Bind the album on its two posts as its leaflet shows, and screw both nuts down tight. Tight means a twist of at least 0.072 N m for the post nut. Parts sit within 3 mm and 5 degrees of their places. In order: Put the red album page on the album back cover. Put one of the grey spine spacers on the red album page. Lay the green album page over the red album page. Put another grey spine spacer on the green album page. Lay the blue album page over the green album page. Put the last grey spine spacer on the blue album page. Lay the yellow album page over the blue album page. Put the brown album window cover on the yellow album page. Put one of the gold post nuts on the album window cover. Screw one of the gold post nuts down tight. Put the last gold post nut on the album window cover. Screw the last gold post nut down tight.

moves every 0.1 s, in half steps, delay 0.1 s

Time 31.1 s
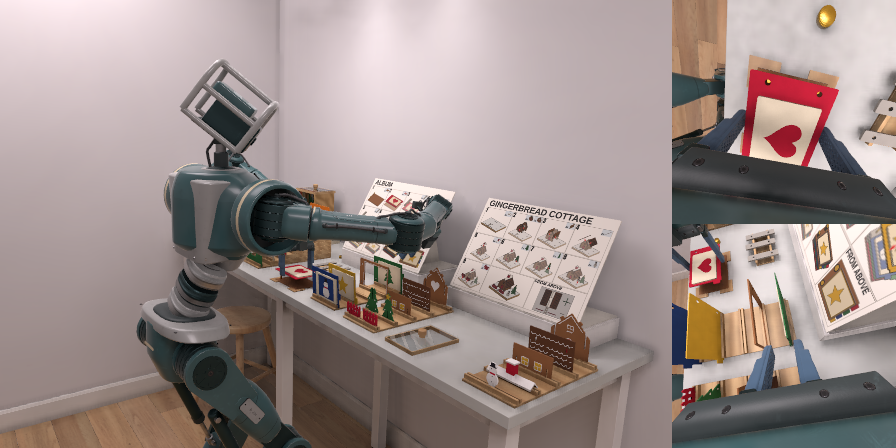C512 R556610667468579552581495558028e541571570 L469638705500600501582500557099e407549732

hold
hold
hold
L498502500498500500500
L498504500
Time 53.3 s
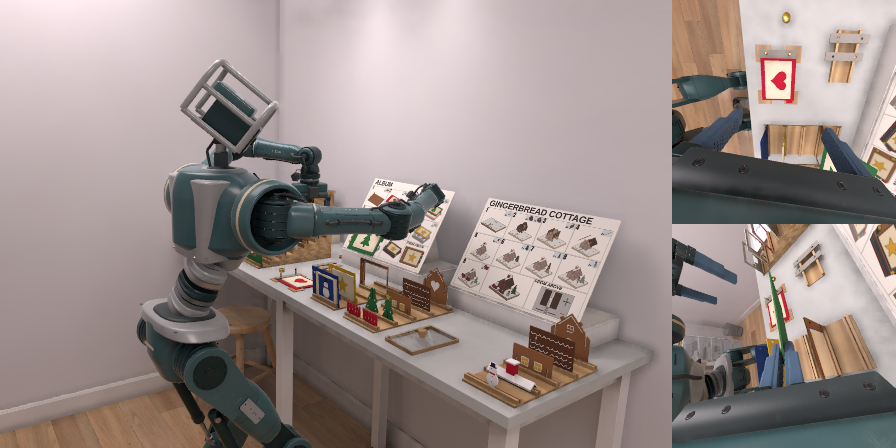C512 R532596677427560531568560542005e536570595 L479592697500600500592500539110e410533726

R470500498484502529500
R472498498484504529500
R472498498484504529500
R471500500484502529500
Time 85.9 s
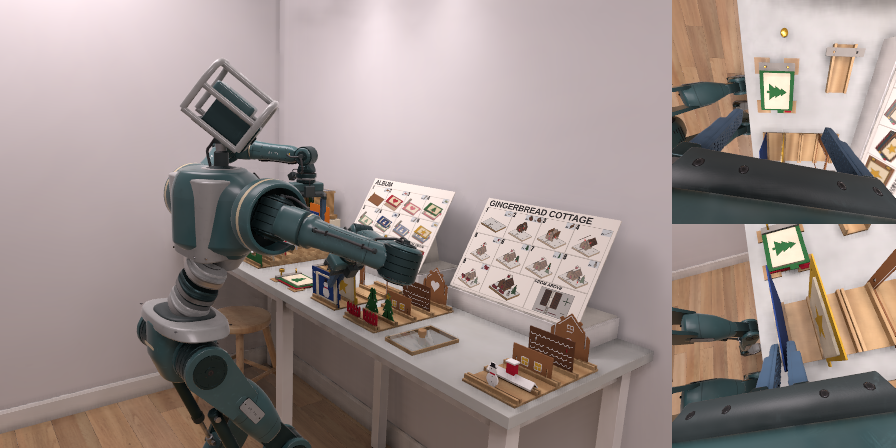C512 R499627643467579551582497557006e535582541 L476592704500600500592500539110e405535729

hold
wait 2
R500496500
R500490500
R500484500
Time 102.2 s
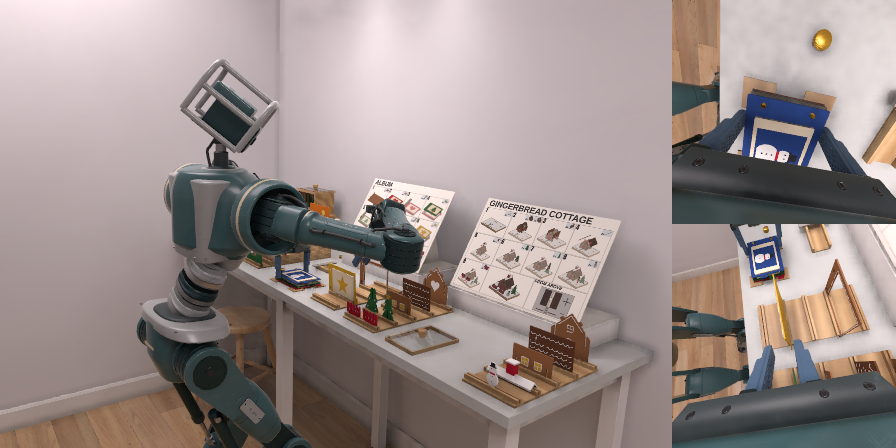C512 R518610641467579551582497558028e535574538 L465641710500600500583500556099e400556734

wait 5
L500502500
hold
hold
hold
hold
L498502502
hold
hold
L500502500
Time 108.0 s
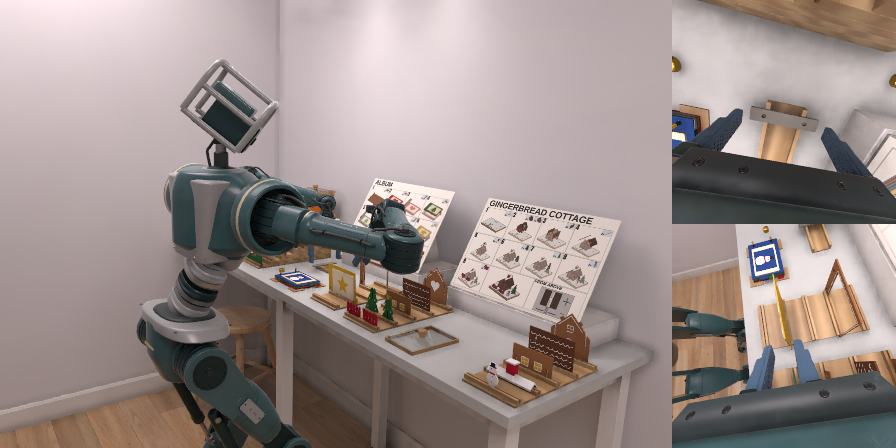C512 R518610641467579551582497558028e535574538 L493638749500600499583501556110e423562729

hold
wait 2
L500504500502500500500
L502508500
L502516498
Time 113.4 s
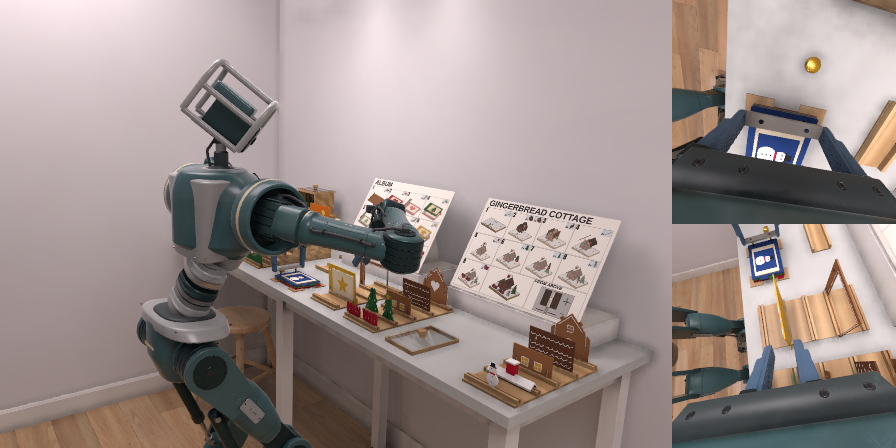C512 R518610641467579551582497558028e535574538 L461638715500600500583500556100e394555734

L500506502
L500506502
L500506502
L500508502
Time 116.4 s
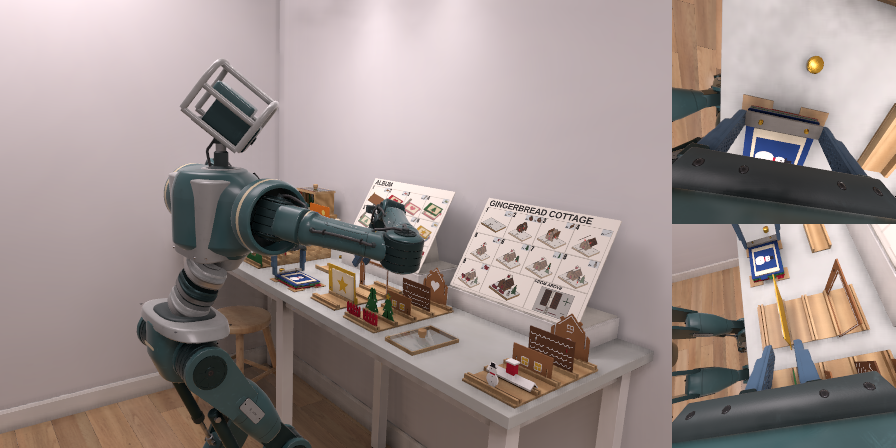C512 R518610641467579551582497558028e535574538 L461641715500600500582500557100e394556734

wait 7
L498502498
hold
hold
L500500500500500500500
L500500500
hold
hold
L500502500
L500504500
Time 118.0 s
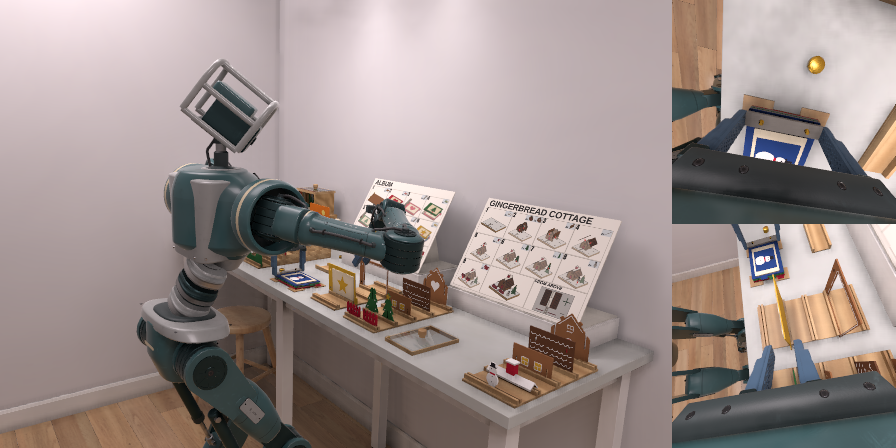C512 R518610641467579551582497558028e535574538 L461641715500600500582500557100e394556734

hold
hold
hold
L500500500500500500514
hold
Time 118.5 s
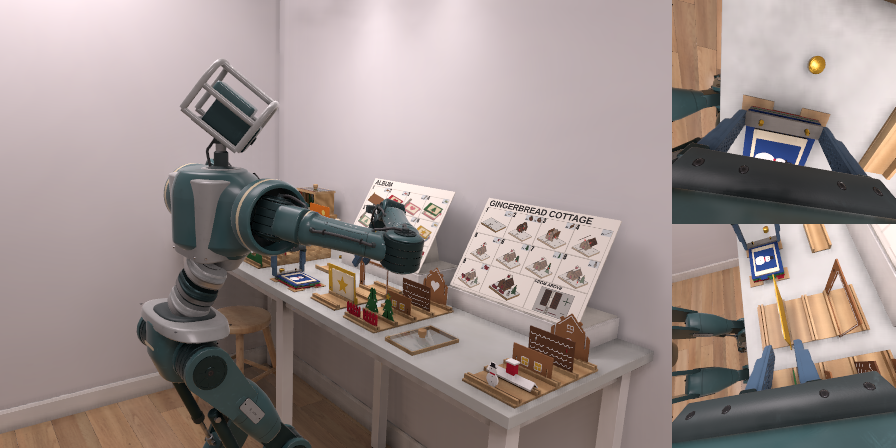C512 R518610641467579551582497558028e535574538 L461641715500600500582500557101e395557734

hold
hold
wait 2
R500504502 L500494498
R499508504 L498486498
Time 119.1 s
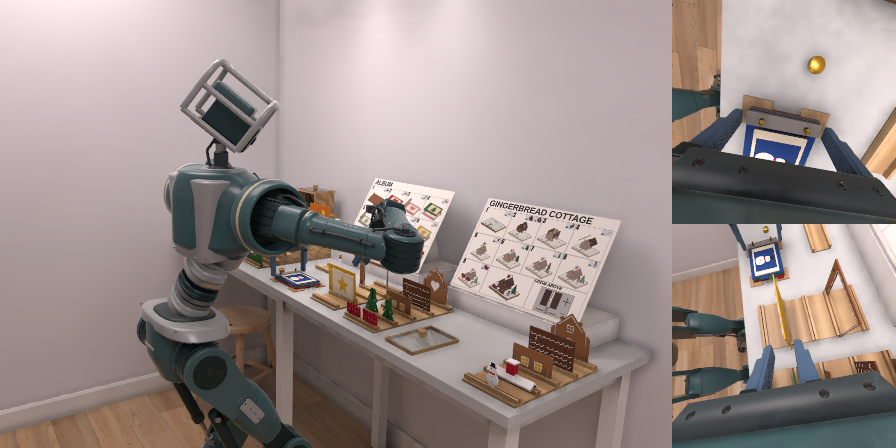C512 R518610641467579551582497558028e535574538 L461641715500600500582500557110e394556734

R499512506 L498478500
R496514507 L500472498
R494520511 L505460495500502500500
R491524512 L510448490500504500500
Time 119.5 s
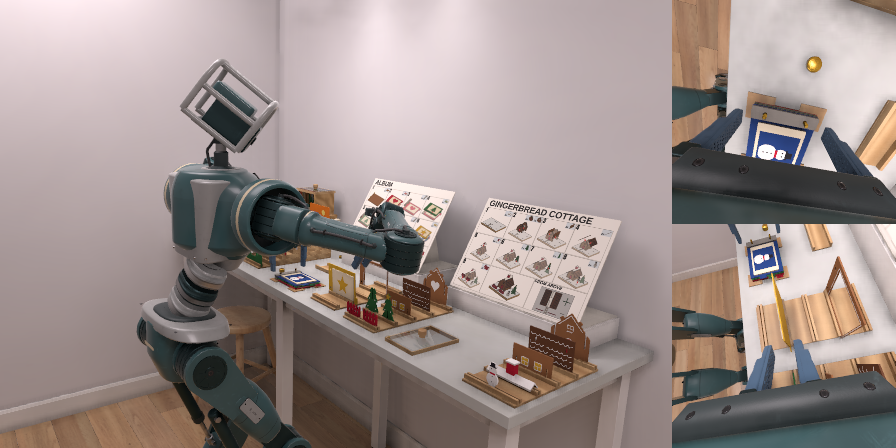C512 R518613643467579551582498558028e536576540 L461634714500600500582500557110e393554734

R491524512 L519436488500506500500
R491522512 L524432485500508502500
R491522514 L527430481500510502500e526466493
R493522515 L527432481500510500500e522464492
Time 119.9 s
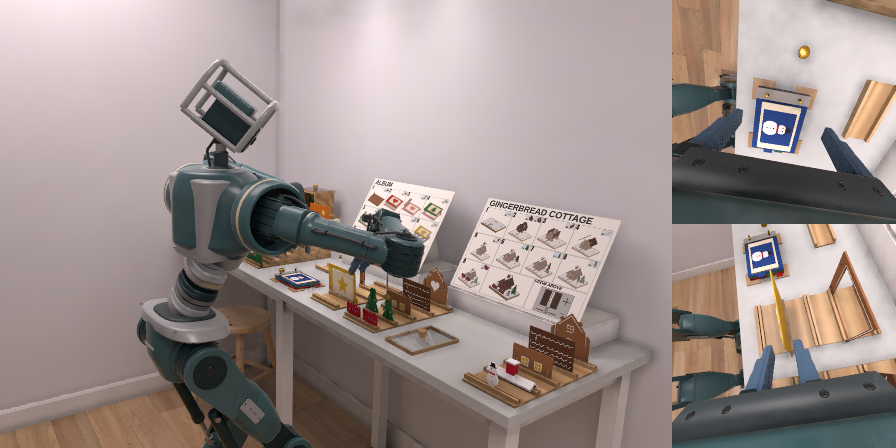C512 R516618645466579551582498558028e536578542 L465622712500600500585500553110e395550734

R493520513 L524432483500510500500
R491520512500502498500 L524434485500510500500
R491520512e503500513 L526434483500510500500
R491520512e503502513 L528436482500510500500
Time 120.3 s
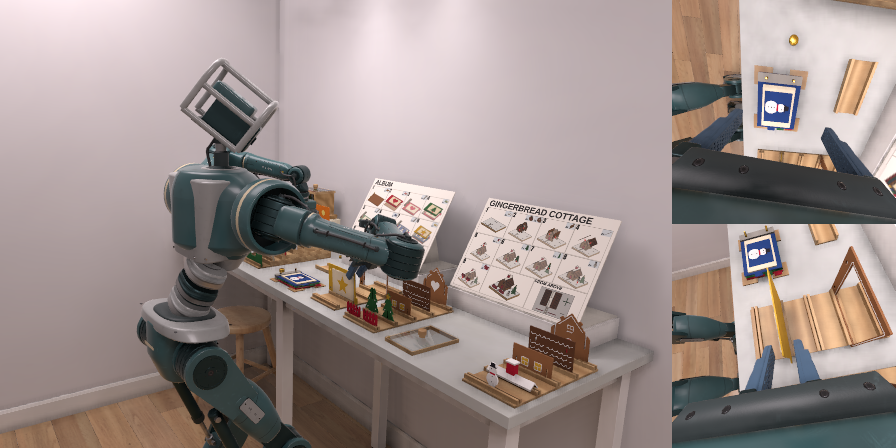C512 R514623649467580551582497557028e537580545 L472605707500600500589500545110e401542731

R494518511 L526442485500508500500
R494518509 L519452490500508500500
R494512507 L514464493500506500500
R497508503 L510476492
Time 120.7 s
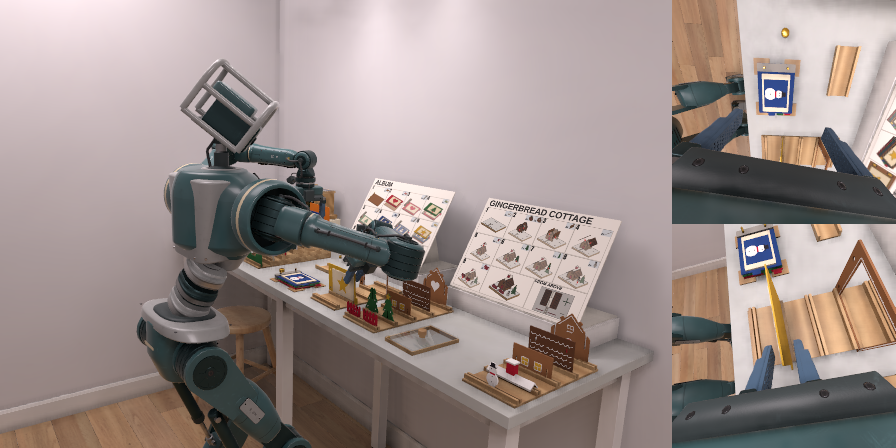C512 R512626651467580551582497557028e537581547 L476594705500600500592500540110e405537729

L505486495500502500500
hold
hold
R500500500500500500472 L500502500
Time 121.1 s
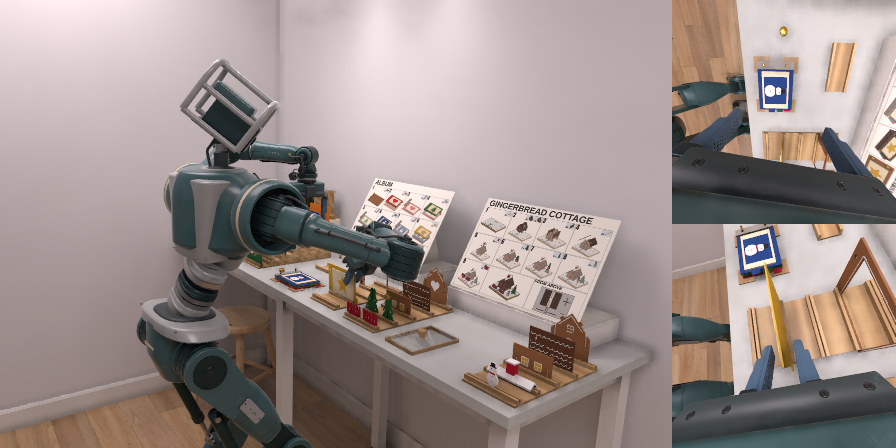C512 R512627651468580551582497557028e537581548 L477592704500600500592500539110e406536729

hold
hold
hold
hold
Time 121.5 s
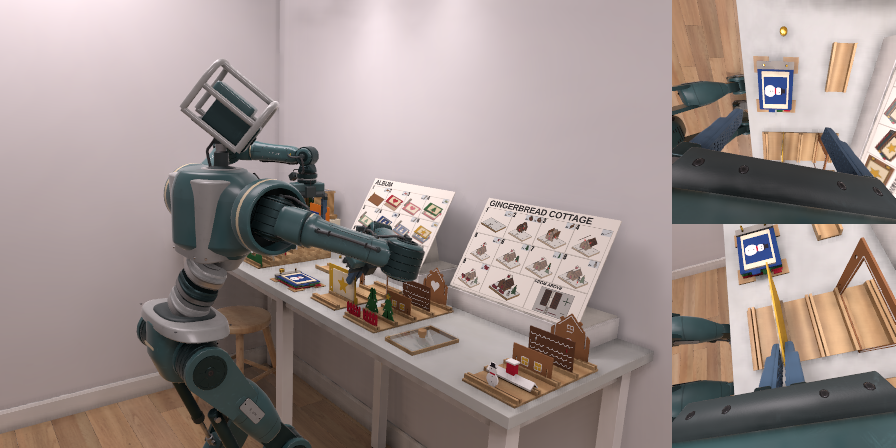C512 R512627651468580551582497557005e537581548 L477593704500600500592500539110e406536729

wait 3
R500496500
R500490500
R500482502
R500478502
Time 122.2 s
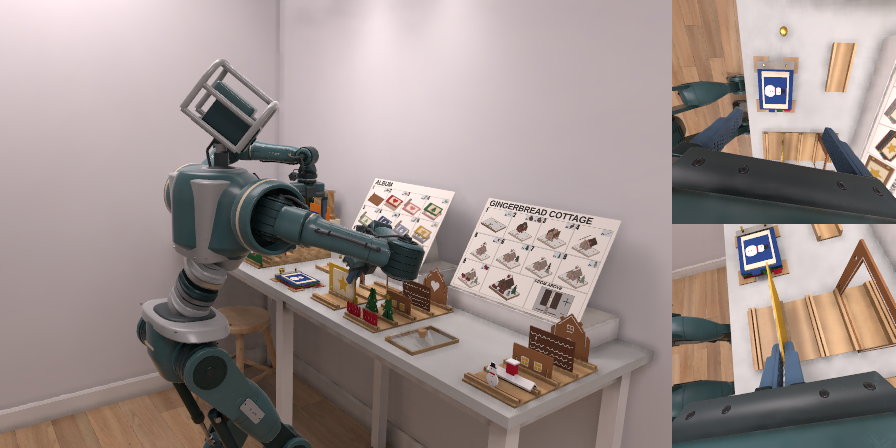C512 R512625651468580551582497557005e537581548 L477593704500600500592500539110e406536729

R498468502
R498460500500500502500
R500446502497500503500
R501434504496500507500
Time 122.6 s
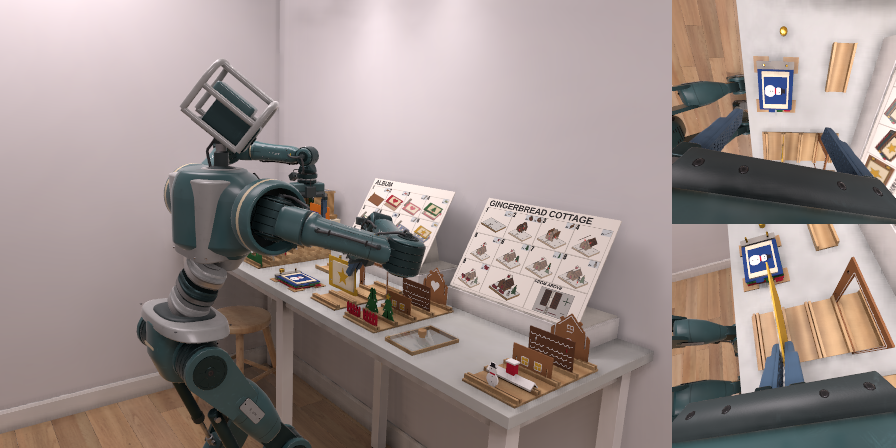C512 R512618651467580551582498557005e538578548 L477593704500600500592500539110e406536729

R501428506496500507500
R501428506496500507500
R499434506494502511500
R494446507491502514500
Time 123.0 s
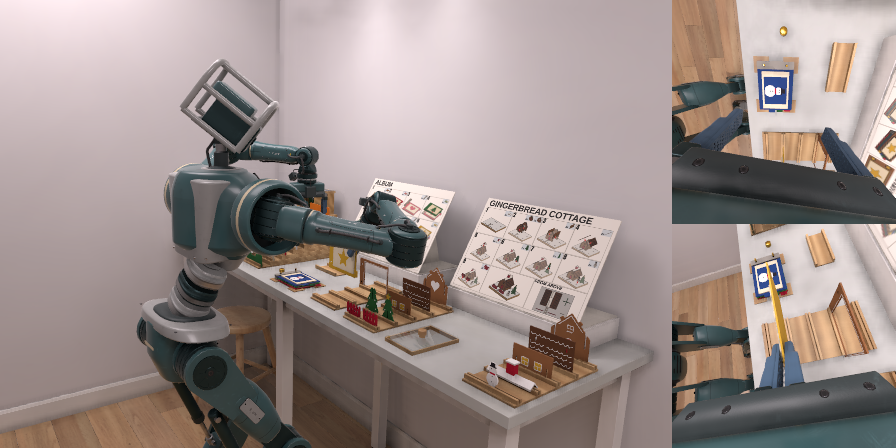C512 R512602652463579548582504557005e540573552 L477593704500600500592500539110e406536729

R492468510490502520500
R491488512487502524500
R491498512484502527500
R489500512484504529500
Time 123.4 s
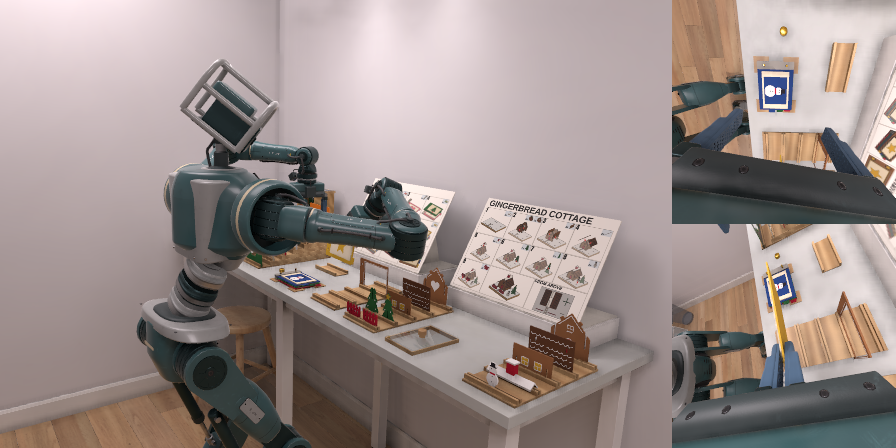C512 R511596654451576542581523554005e541572559 L477593704500600500592500539110e406536729

R489502512484504529500e501504523
R492502510484504529500
R492502510484504529500
R489502512484504529500
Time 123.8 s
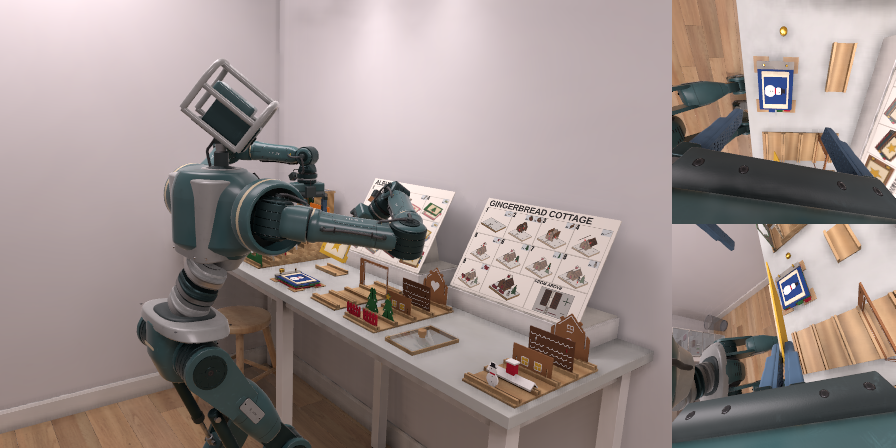C512 R509596657437569535576544548005e541573563 L477593704500600500592500539110e406536729

R489500512484504529500
R489500512484502529500
R491500512485502530500
R491500514484504529500
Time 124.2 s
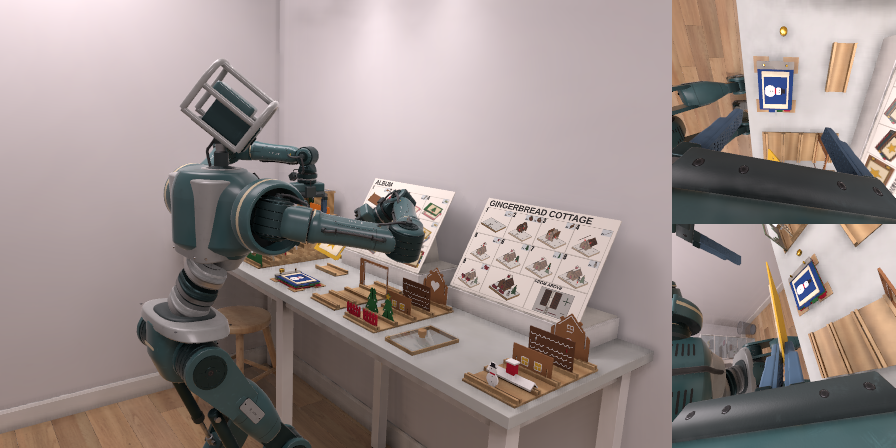C512 R507597660422556528562568539005e540578571 L477593704500600500592500539110e406536729

R491500514484504529500
R491500514484504527500
R493498515484504527500
R493498513484502529500
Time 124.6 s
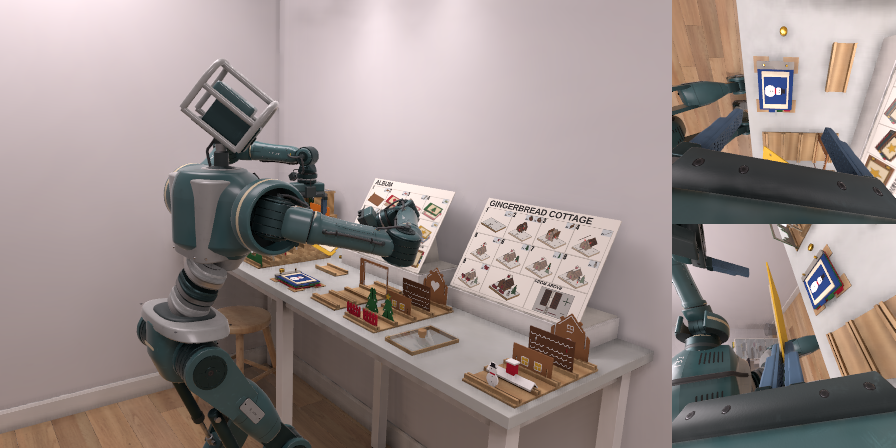C512 R505596663412541525547584528005e539582576 L477593704500600500592500539110e406536729

R495500515483504531500
R492500517484504529500
R487502522484504529500
R482504527484504529500
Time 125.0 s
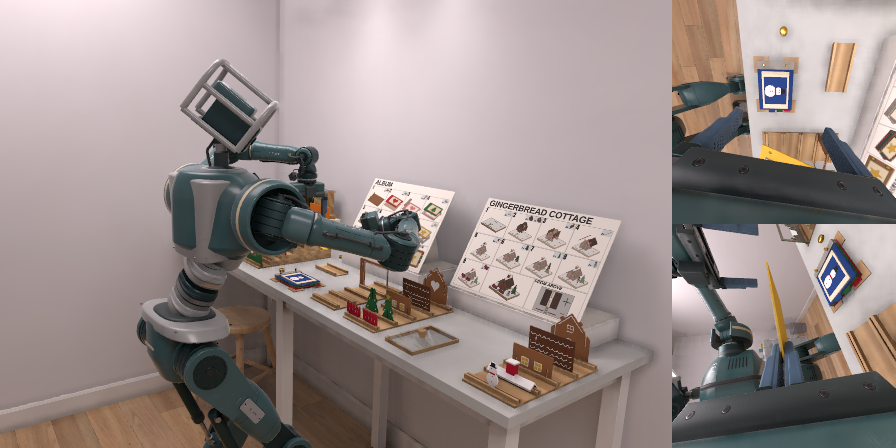C512 R503596666405523523527595515005e537587581 L477593704500600500592500539110e406536729

R474504537484504529500
R468504546486504528500
R462506551489502522500
R462506551490502516500
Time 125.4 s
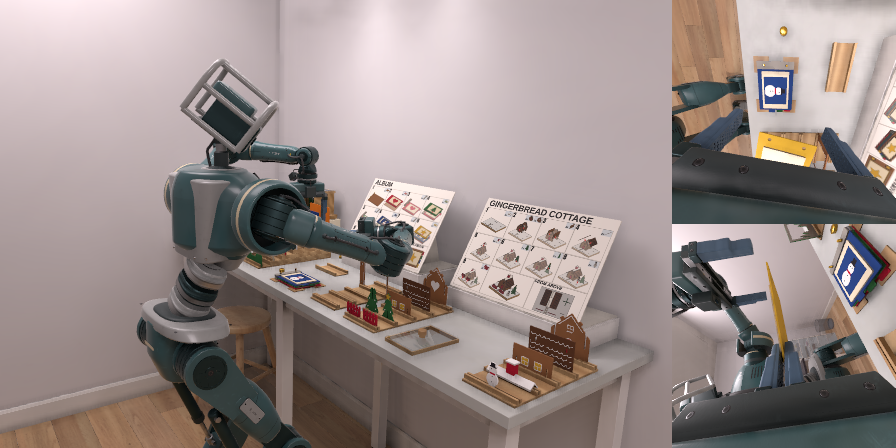C512 R497597675403505523506600504005e532592590 L477593704500600500592500539110e406536729

R463506547
R469504540
R477502530500500500500
R483500521
